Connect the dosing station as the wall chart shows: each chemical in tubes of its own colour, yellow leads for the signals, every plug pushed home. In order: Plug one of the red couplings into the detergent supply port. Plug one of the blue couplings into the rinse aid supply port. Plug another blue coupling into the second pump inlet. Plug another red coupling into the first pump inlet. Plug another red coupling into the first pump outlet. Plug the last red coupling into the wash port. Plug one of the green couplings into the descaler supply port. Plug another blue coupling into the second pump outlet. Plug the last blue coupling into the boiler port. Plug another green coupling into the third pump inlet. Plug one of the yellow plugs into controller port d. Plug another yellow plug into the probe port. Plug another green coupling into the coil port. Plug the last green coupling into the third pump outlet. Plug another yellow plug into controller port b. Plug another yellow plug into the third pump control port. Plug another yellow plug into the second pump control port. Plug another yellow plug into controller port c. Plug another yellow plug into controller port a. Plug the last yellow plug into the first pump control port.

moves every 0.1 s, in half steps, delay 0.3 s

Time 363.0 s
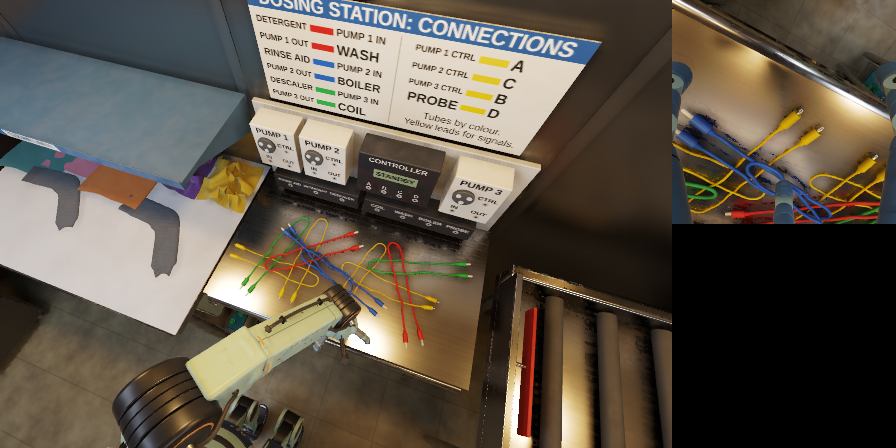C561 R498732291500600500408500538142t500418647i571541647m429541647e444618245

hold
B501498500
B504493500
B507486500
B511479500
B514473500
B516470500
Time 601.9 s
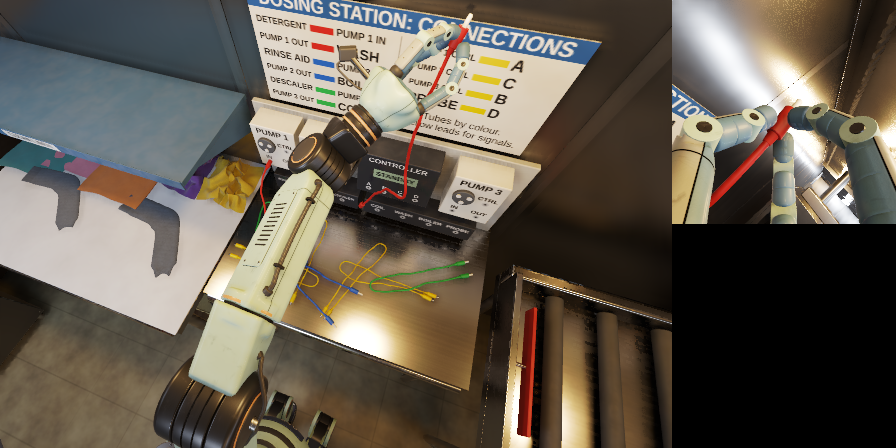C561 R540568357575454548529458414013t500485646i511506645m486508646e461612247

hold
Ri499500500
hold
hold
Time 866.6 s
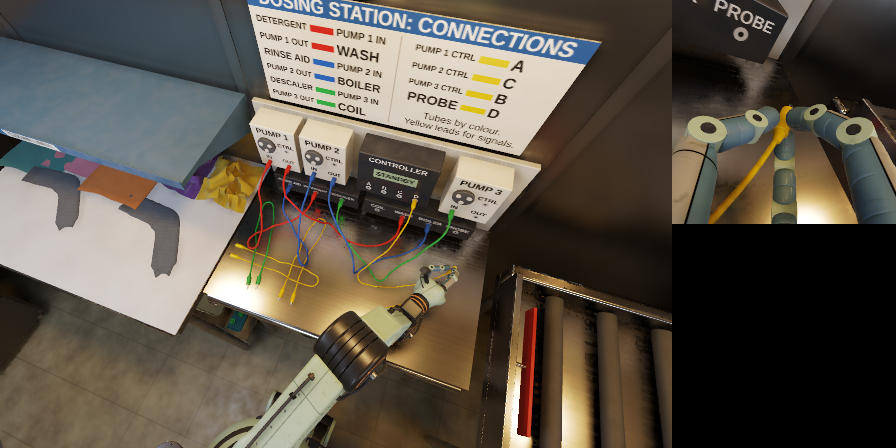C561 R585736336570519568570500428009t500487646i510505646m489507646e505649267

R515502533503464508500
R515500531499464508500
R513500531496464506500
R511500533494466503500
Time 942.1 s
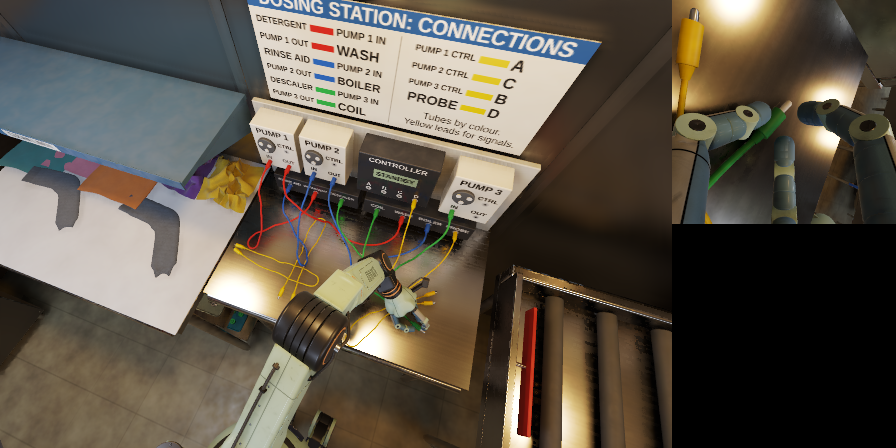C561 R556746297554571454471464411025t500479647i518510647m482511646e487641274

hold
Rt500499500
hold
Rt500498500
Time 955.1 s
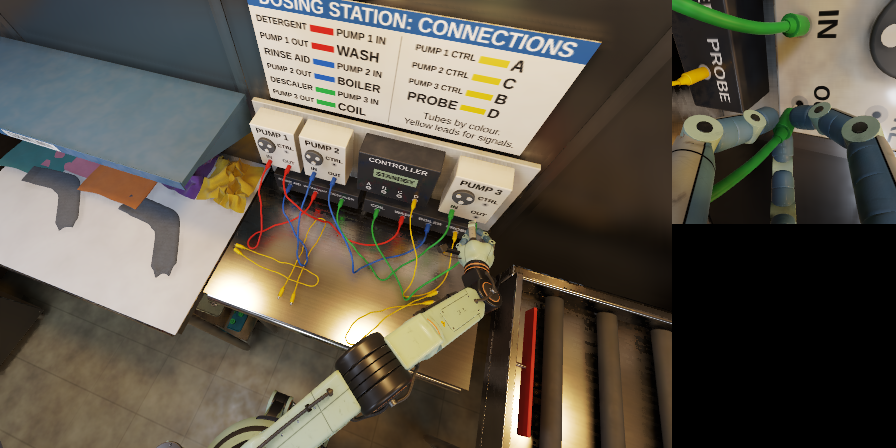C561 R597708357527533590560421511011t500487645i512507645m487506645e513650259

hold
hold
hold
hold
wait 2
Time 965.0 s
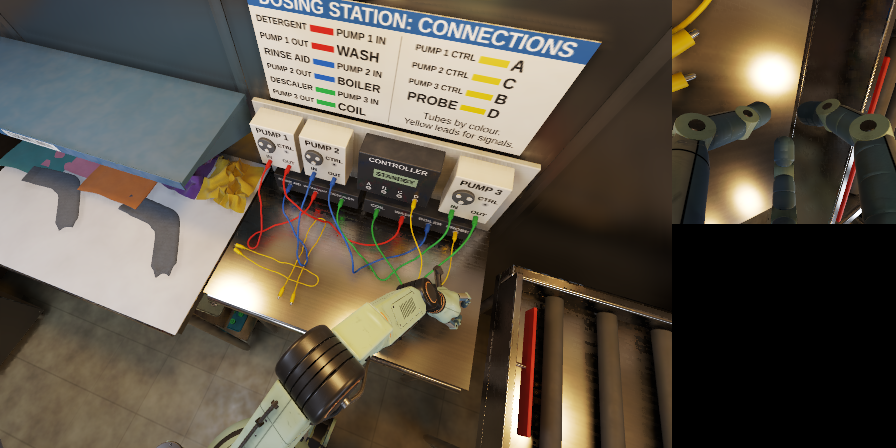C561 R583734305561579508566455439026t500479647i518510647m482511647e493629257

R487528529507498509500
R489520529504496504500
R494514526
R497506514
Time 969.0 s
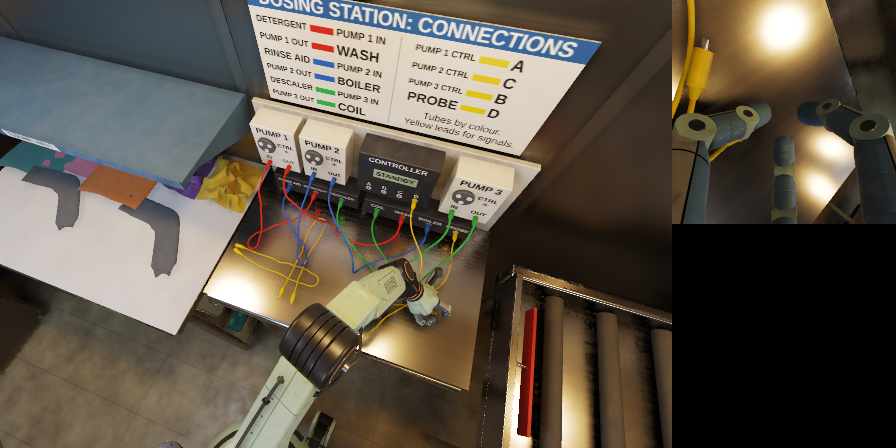C561 R571744305559578479510467406026t500480647i518510647m482511647e491638269

R489506507499504492500t500499500
R494504503498502496500
hold
hold
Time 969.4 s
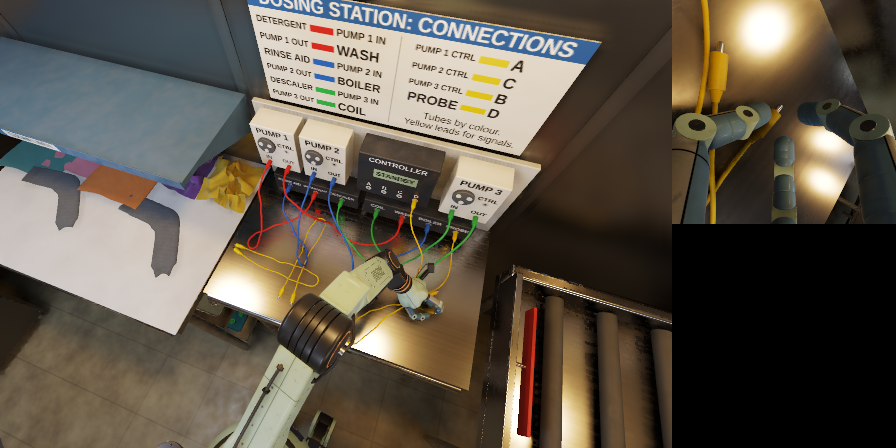C561 R567745308564571472498465406026t500480647i518510647m482511647e489641274

R500506498500494500500
R500512498500488500500
R500514498500488500500
R500512498498490500500
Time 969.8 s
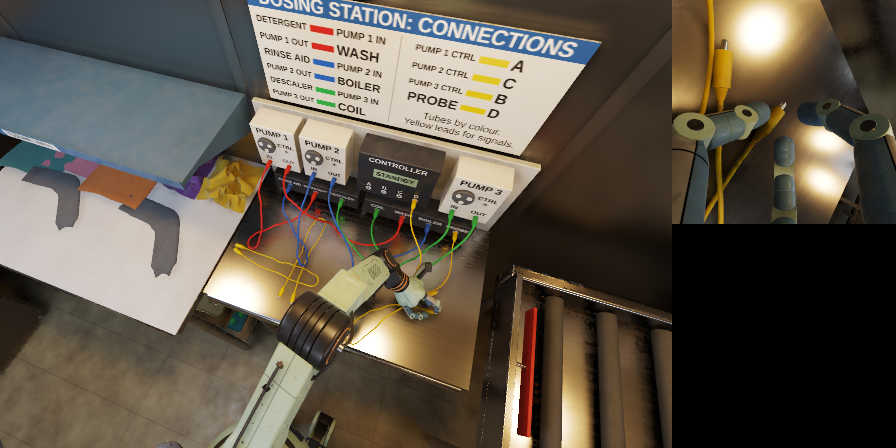C561 R567745309565570471496465407026t500479647i518510647m482511647e489642275

R500508500498492498500
R500506500t500500499
R500504500500498500500
hold
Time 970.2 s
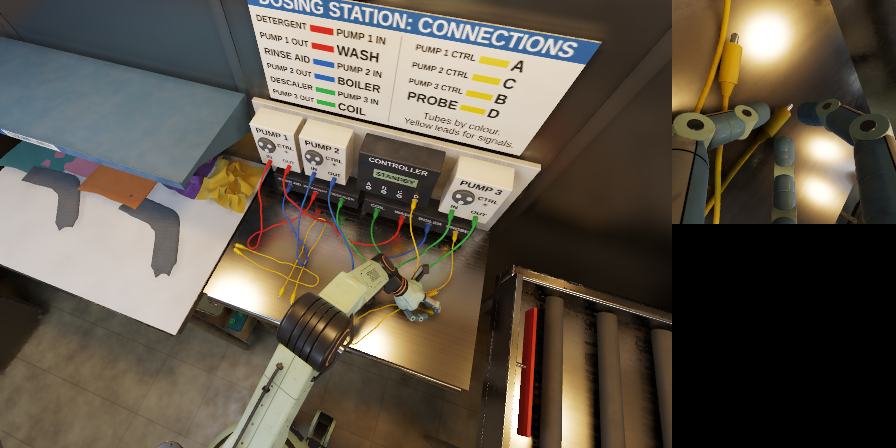C561 R567748308567570476504464407026t500479647i518510647m482511647e489642274

hold
Rt500500501i498499500m502499500
R500502500t500508501i496498500m504497500
R500504500m504497500
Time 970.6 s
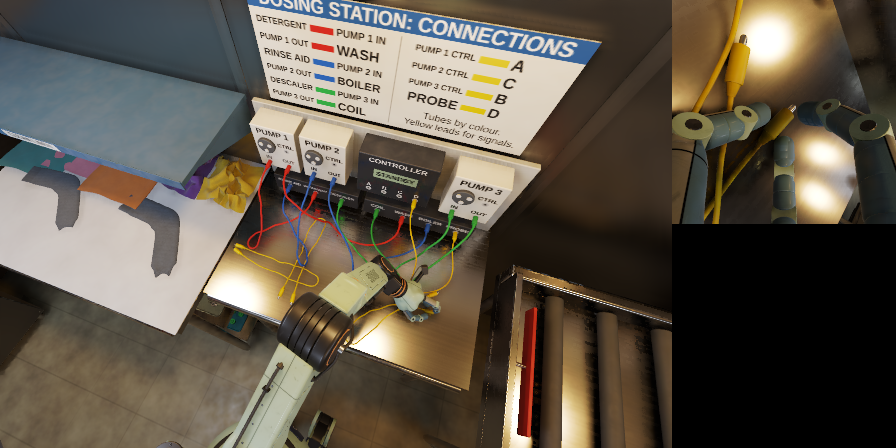C561 R567748309568569477505464407026t500479646i518510647m482511647e489642274

Rt500504500i496498500m505497500
R500502500t500502500i496497500m504497500
R500504498t500503499i497498499m503498499
Rt500506498i494496497m507496496
Rt500507498i494497497m507495496
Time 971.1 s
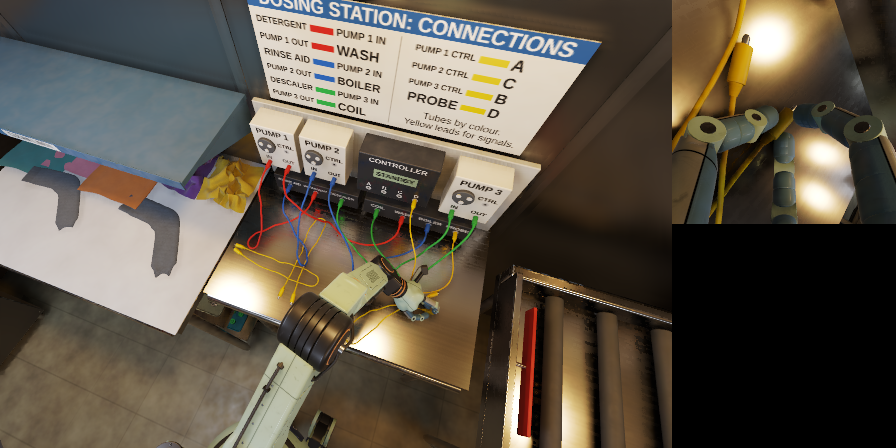C561 R567749308568569477506464407015t500486647i514508647m486509647e489642275

R500502500t500506498
hold
Rm506494496
R499496494
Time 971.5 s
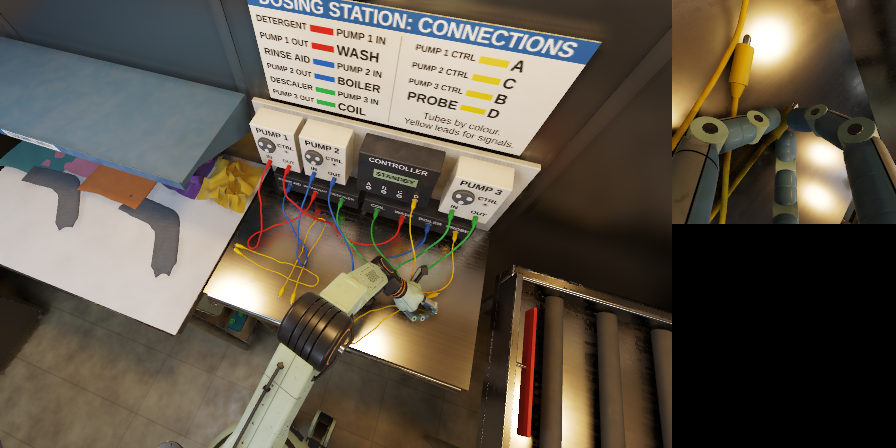C561 R567749308568569477506464407008t500488646i509505645m488509646e489642275

R495486486
R492472481t500504498i501500500m504495497
R486460479502500498500m504495498
R476442480504494498500
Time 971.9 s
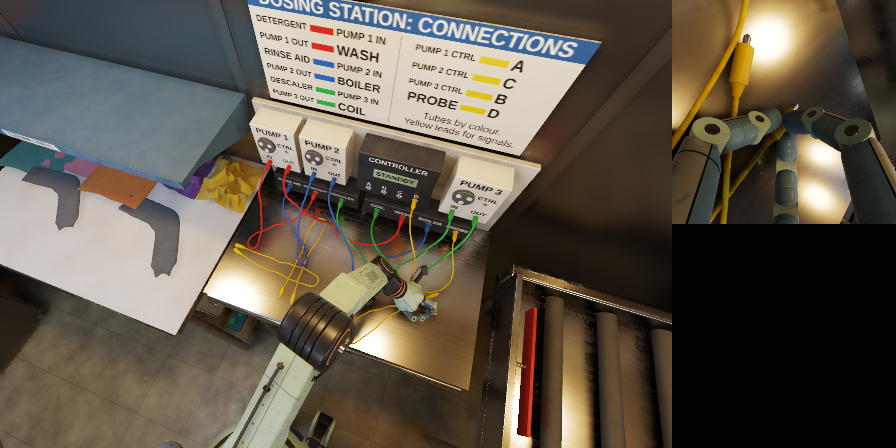C561 R567749308568569477506464407007t500489646i507504644m488509646e489642274

R465426483508484497500t500503499i501501501
R461422491512476497500m504495498
R460428501514470499500
R459434513516468499500
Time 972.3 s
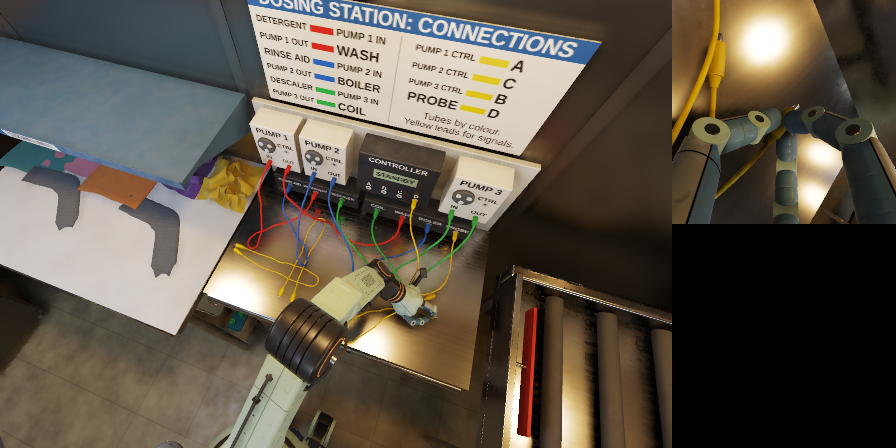C561 R563740304569569480507466406007t500489646i508504644m488510647e485633268

R460438521520468500500
R459442529520468502500
R459446535520468502500
R458448543518468504500
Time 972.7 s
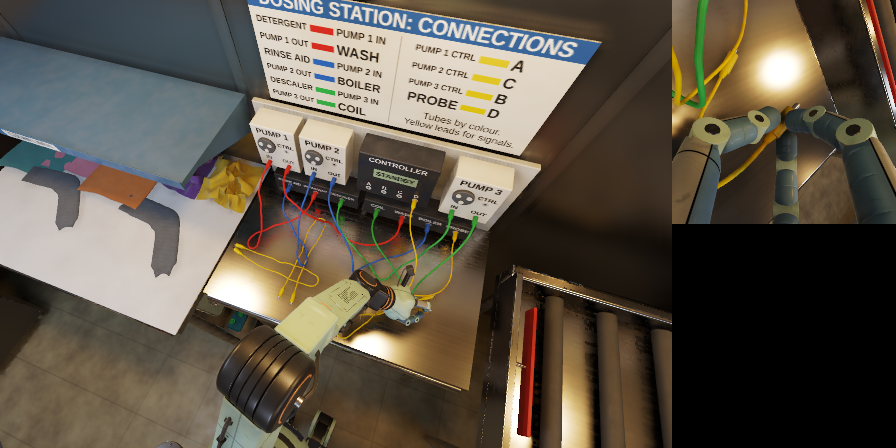C561 R555724305573569503527476407008t500488647i508505645m488509647e474618254

R460452551516468505500
R460452563516466505500t500504498
R462458569513464507500
R463464575511464507500
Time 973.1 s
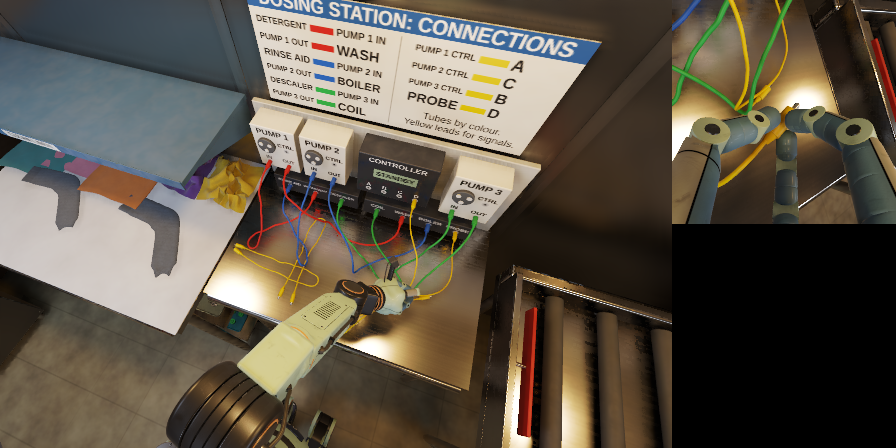C561 R545712313568567530549489414008t500488647i508505645m488509647e465610242

R465472579509464507500t500504498i499499499m504495497
R471480586507462507500m505494497
R474486590507460507500t500505498
R482494591507462507500i498499499m506494496
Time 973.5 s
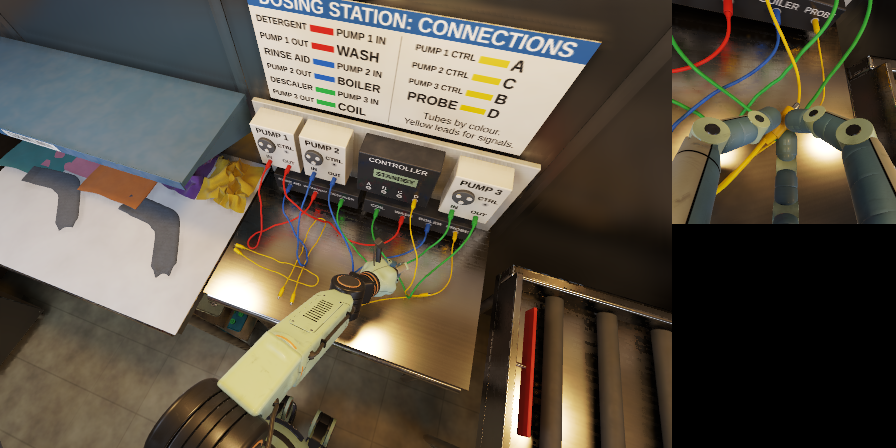C561 R536702328554566553570500429008t500488647i508505645m488509647e463609238

R486500591508462505500t500506497
R492506592506462504500
R498512590504462504500m505494497
R507516583502462504500
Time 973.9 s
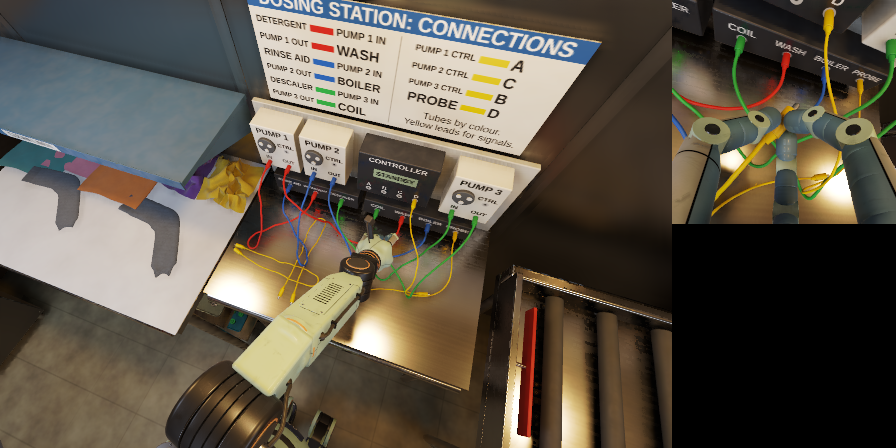C561 R530700347534565568587506451007t500489647i507504644m489509646e467612245

R512516575498464504500
R510518565498472502500
R509518555500482500500
R508512545502490498500
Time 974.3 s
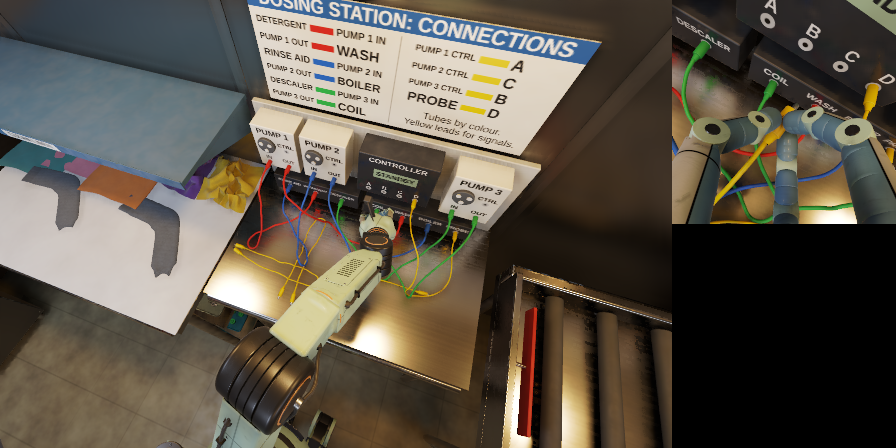C561 R528702366511565576597510478006t500489646i507504644m489510646e476620257

R509508535504496496500t500504498
R508504521504498498500t500503499i501500501m503494498
R503500508
hold
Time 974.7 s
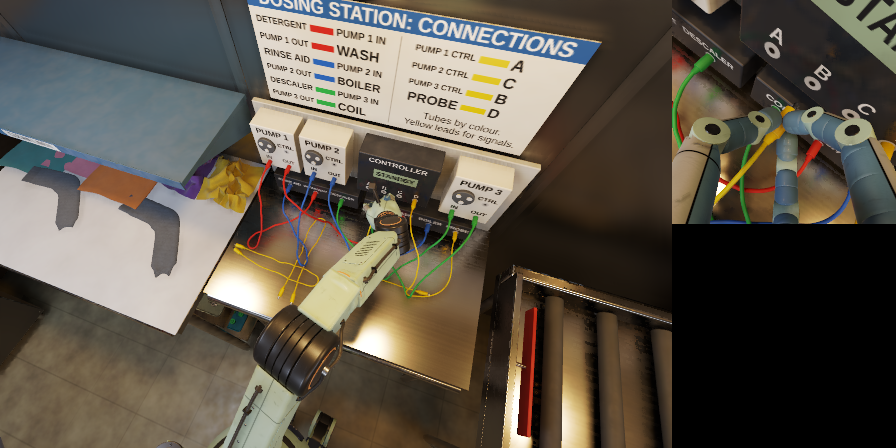C561 R530706379499566575599510493006t500489646i507504644m489510646e483630266

Ri501501500m503495498
hold
R505498506496496502500
R511496513488490505500
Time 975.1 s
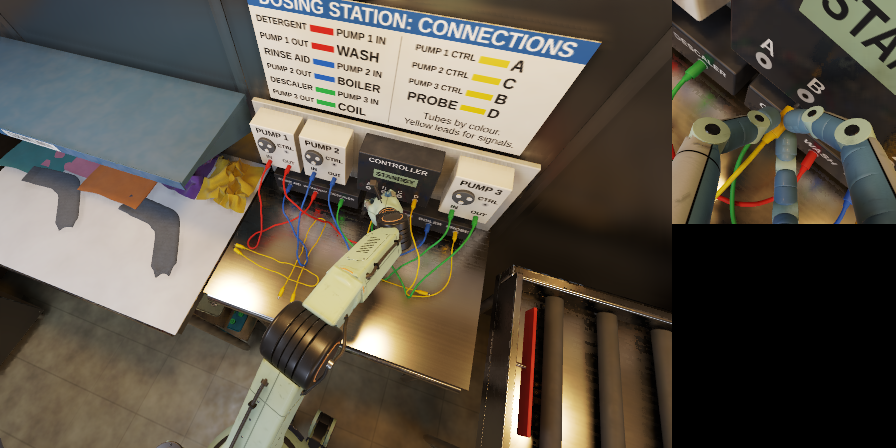C561 R531706381499564576599509494007t500488647i508504645m488509647e485633268

R511498511488490503500
R506502504494496501500
hold
hold
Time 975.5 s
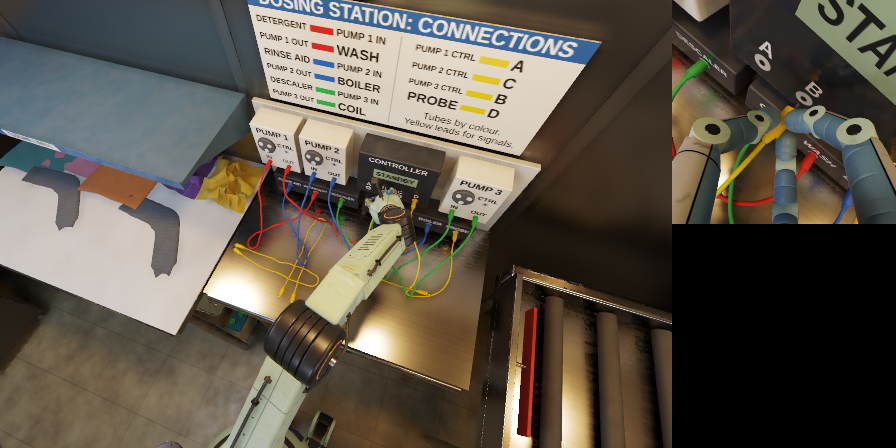C561 R531706383495567574599511497008t500488647i508505644m488509647e486635270

hold
R500500502
hold
R498500504
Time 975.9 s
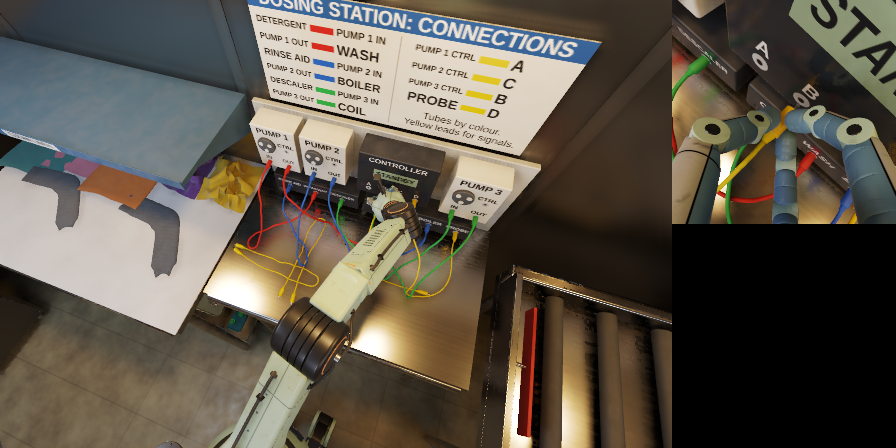C561 R532706383493569572599511498008t500488647i508505644m488509647e487637271

hold
R500500504
R501500506
R501500506
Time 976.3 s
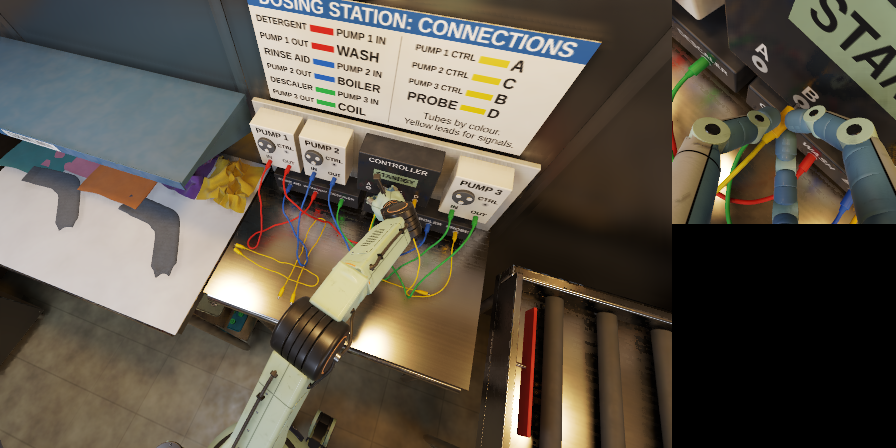C561 R532706384493569572599511498008t500488647i508505644m488509647e487637271

R503498506
R503498506
Rm504498498
Rt500497501i502501502m499501501
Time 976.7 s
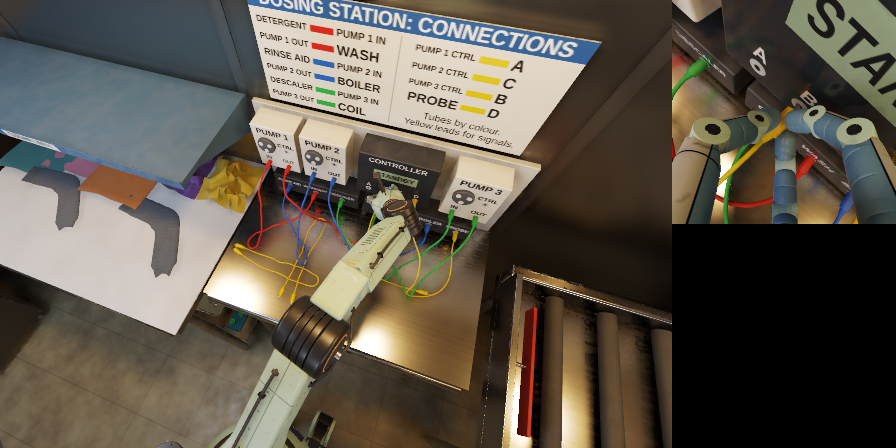C561 R532706385493569572599511498008t500488647i508505644m488508647e488638272

hold
Rm498501502
hold
hold
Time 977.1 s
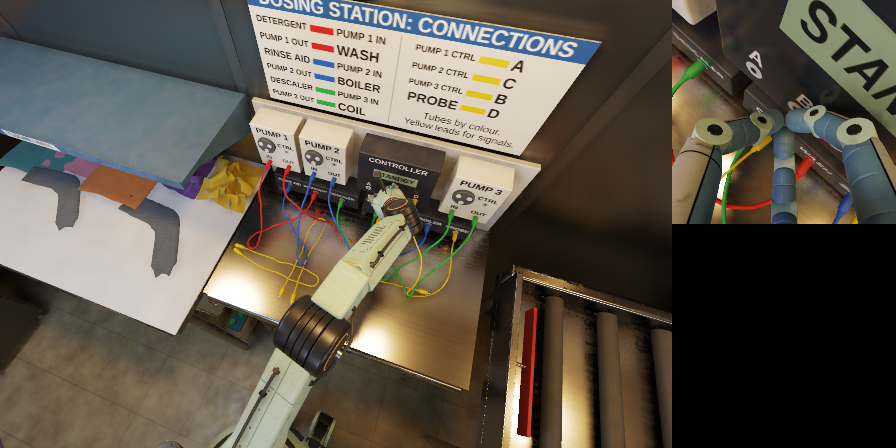C561 R532706385493569572599511498005t500490646i509506645m491506645e488639272

hold
hold
R497500492498500500500t500494500i505503500m495502500
R493500483496500502500t500493500i506503500m494503500
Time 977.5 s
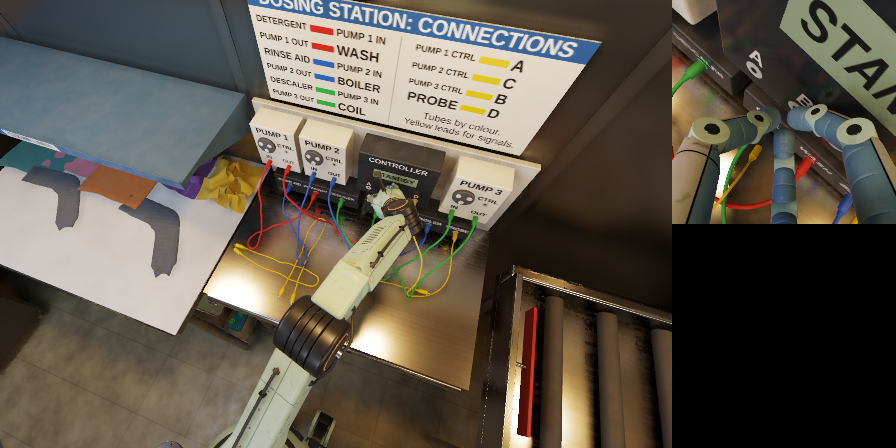C561 R532706385493569572599511498008t500488647i510506646m489506647e488639272

R490500475496500502500t500494500
R488502471492498497500
R487506467487492491500
R485508463483486487500
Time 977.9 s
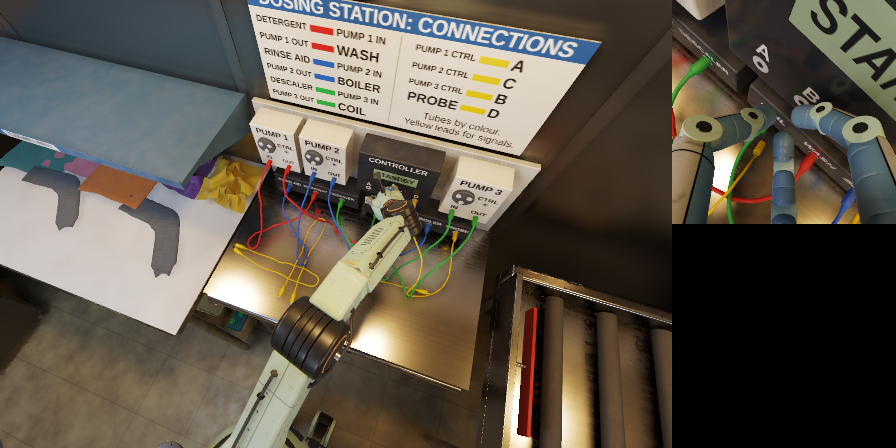C561 R531706383493571570599512498018t500483647i514508646m485508647e487638271

R485514461479482482500
R487520461478480480500
R489524461477480482500
R491528463477480482500
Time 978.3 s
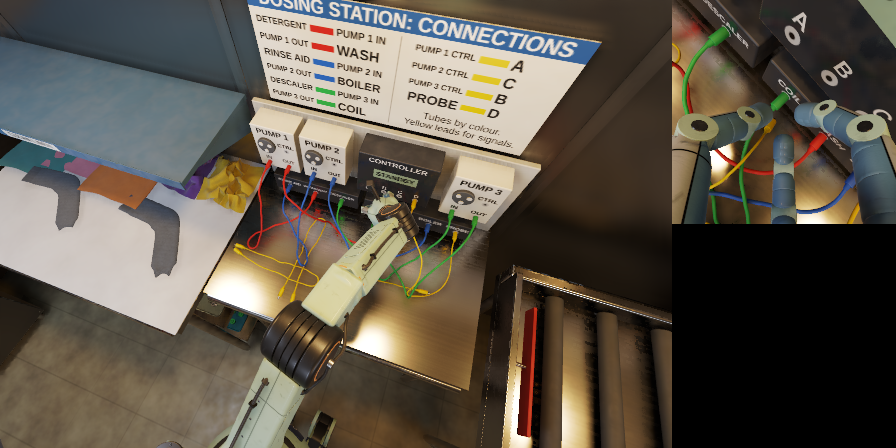C561 R528708375494578563600504505022t500481647i516509646m483509647e485633268

R491530467477480482500
R488534471477478482500
R490538473477478482500
R494540475477480484500
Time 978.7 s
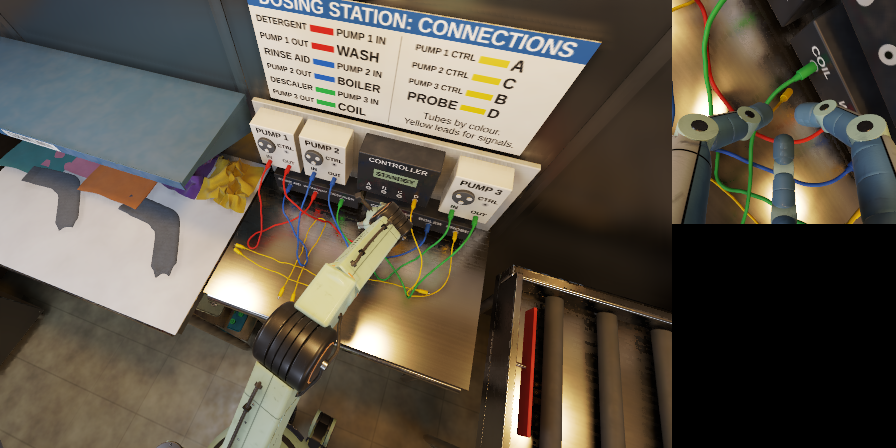C561 R526713366497587548598492520022t500481647i516509646m483509647e482631267

R494542479477480484500
R493544483477480484500
R493544485477480484500
R493540489481482486500
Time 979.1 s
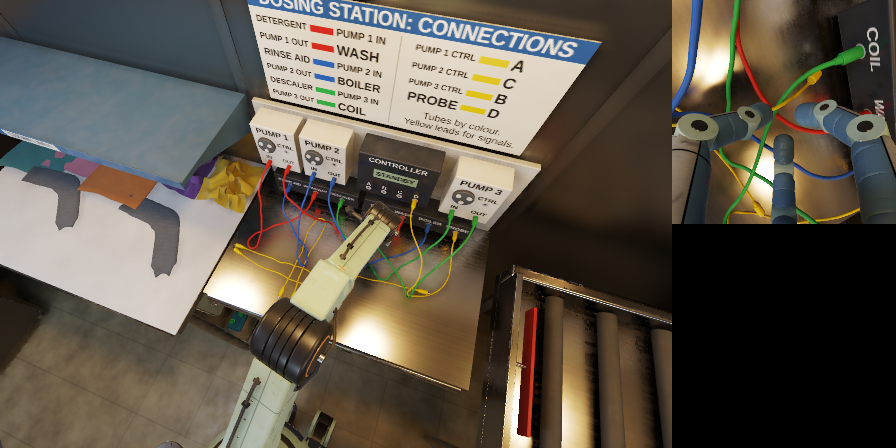C561 R525722360503594533591484538022t500481647i516509646m483509647e481632269

R495542492487488493500
R499542494490496499500
R500536498494500503500
R500528500
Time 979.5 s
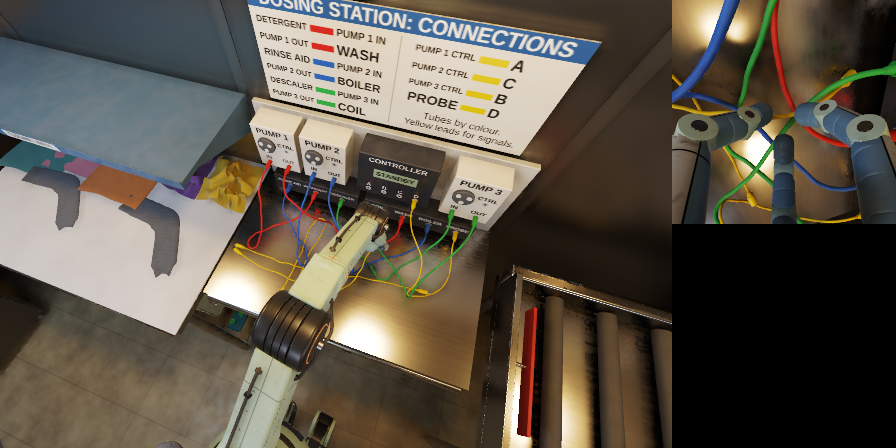C561 R523732357509598520583482553022t500481647i516509646m483509647e480635274

R500514500
hold
R500498500498500500500
hold
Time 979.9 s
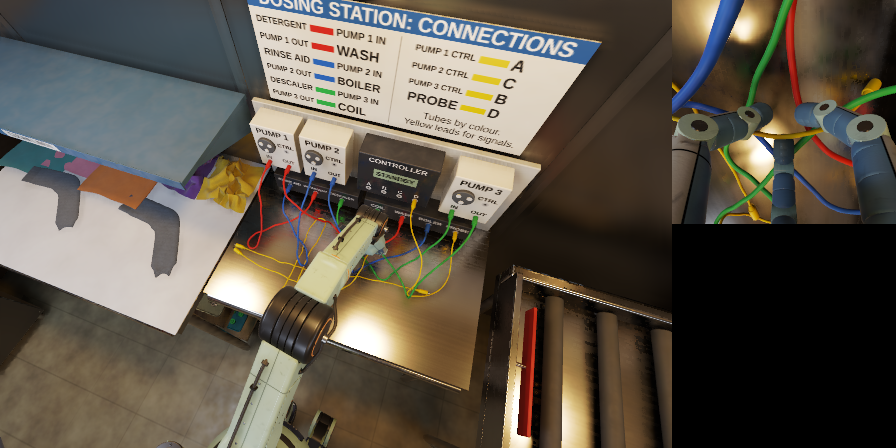C561 R523739356508598516583485554022t500481647i516509646m483509647e481640277

R500500502500500500500
Rt500505500i496498500m505497500
hold
Rt500505500i496498500m505497500
